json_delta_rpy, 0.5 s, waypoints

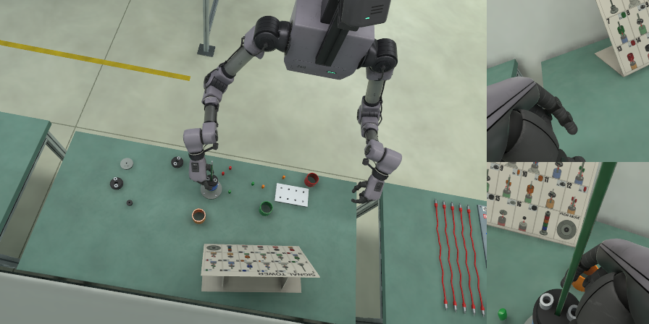R 503 -351 123, -3 38 -93, 100 -1 -4, 41, tips 15 6 124, 23 79 126, 5 45 63, -12 43 56, -28 40 50. L 469 279 160, -1 -30 -95, -99 -10 4, 14, tips 15 -26 125, 22 -67 126, 5 -43 74, -11 -40 66, -27 -37 59. Base. Camera 996 -265 1452, -42 3 -91, -15 98 10

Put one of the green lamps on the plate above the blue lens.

{"right": {"position": {"x": 5.4, "y": -52.7, "z": 26.6}, "grip": 0.51, "thumb": {"thumb_x": 0.0, "thumb_y": -2.4, "thumb_z": 0.0}, "index": {"index_x": 0.9, "index_y": 11.1, "index_z": 0.0}, "middle": {"middle_x": 0.0, "middle_y": -1.3, "middle_z": 10.5}, "ring": {"ring_x": 0.2, "ring_y": -2.4, "ring_z": 9.8}, "little": {"little_x": 0.4, "little_y": -2.5, "little_z": 8.3}}, "left": {"position": {"x": 0.2, "y": -0.5, "z": 0.0}, "thumb": {"thumb_x": 0.1, "thumb_y": 0.1, "thumb_z": 0.0}, "index": {"index_x": 0.3, "index_y": 0.0, "index_z": 0.0}, "middle": {"middle_x": 0.0, "middle_y": 0.0, "middle_z": 0.1}, "ring": {"ring_x": -0.1, "ring_y": -0.4, "ring_z": 0.0}, "little": {"little_x": -0.3, "little_y": 0.1, "little_z": 0.1}}, "base": {"forward": 0.0, "left": 0.1, "turn_left": 0.0}}
